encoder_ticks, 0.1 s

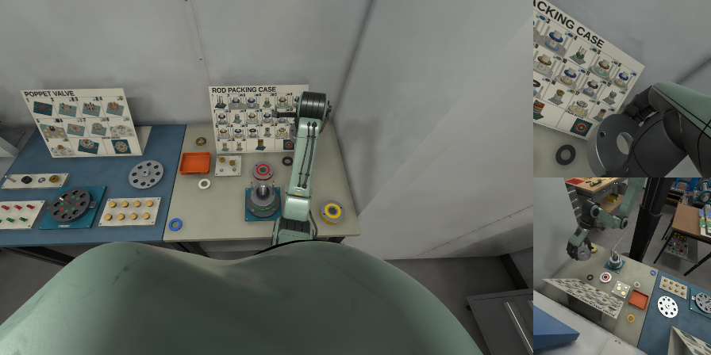R joints -24 27 103 -2 -92 2, 654 269 248, 3 0 -100, 93 36 3, 88, tips 20 4 149, 27 111 150, 5 111 150, -16 106 145. Torso joints 763. Base. Head 34 58. Camera 88 39 878, 44 30 -85, 56 -83 0
1774,2356,3224,2023,1001,2070,88,20,4,149,27,111,150,5,111,150,-16,106,145,763,0,0,2048,2438,2707

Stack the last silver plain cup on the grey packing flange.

1741,2302,3314,2006,958,2095,73,22,37,147,26,91,150,6,98,149,-16,106,145,763,0,0,2048,2436,2707
